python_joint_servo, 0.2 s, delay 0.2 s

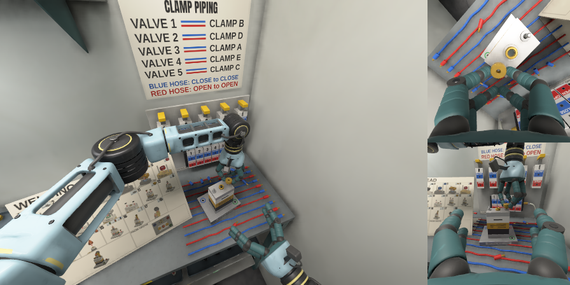R joints -38 37 -22 134 10 10 92, 357 -66 1011, 77 64 7, 64 -77 0, 112, tips 19 -66 131, 19 66 131, -19 66 131, -19 -66 131. L joints 87 10 -89 69 -91 91 139, 517 10 1006, -4 1 -100, 18 98 0, 20, tips 19 18 131, 19 -19 131, -19 -7 127, -19 7 127. Torso joints 759. Base. Camera 138 12 1471, 77 13 -62, 16 -99 0
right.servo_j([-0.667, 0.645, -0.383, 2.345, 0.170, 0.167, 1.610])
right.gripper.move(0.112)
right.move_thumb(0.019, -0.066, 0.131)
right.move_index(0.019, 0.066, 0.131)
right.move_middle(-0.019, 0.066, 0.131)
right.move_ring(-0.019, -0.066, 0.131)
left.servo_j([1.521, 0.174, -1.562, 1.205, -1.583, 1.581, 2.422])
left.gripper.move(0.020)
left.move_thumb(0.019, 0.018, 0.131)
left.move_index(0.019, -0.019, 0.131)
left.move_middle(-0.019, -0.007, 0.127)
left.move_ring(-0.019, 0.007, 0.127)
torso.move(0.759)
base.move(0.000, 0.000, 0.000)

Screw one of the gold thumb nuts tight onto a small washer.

right.servo_j([-0.665, 0.643, -0.386, 2.345, 0.169, 0.164, 1.608])
left.servo_j([1.521, 0.181, -1.561, 1.215, -1.583, 1.577, 2.168])
left.gripper.move(0.005)
left.move_thumb(0.019, 0.010, 0.128)
left.move_index(0.019, -0.005, 0.126)
left.move_middle(-0.019, -0.006, 0.127)
left.move_ring(-0.019, 0.005, 0.127)
